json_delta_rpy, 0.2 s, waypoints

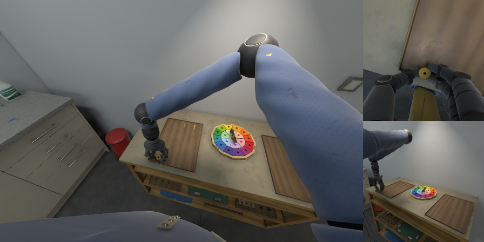R 429 294 34, 0 0 -100, 38 -93 0, 20, tips 0 -22 176, 15 20 178, -15 20 178. Base. Camera 133 29 713, 67 25 -70, 35 -94 0

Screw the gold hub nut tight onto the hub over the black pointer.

{"arm": {"position": {"x": -0.3, "y": 0.2, "z": 9.0}, "grip": 0.03, "thumb": {"thumb_x": 0.0, "thumb_y": 7.7, "thumb_z": -2.2}, "index": {"index_x": 0.0, "index_y": -6.2, "index_z": -1.8}, "middle": {"middle_x": 0.0, "middle_y": -5.2, "middle_z": -1.5}}}
